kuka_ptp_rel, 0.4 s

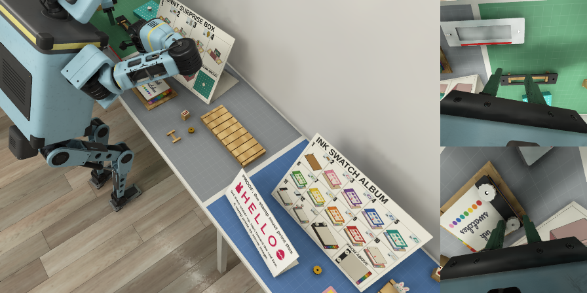R joints -41 139 70 136 -84 75 -58, 347 -151 48, 1 0 -100, 50 87 1, 37. L joints 126 35 -76 126 -75 101 -111, 369 120 149, 0 0 -100, 40 92 0, 46. Torso joints 380. Base. Camera -216 -1158 1168, 38 38 -84, 71 -70 0

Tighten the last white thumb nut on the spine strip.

R: PTP_REL {A1 -1.50, A2 -0.50, A3 1.51, A4 -0.01, A5 -0.30, A6 1.08, A7 -47.42}
R: GRIP(36.0)
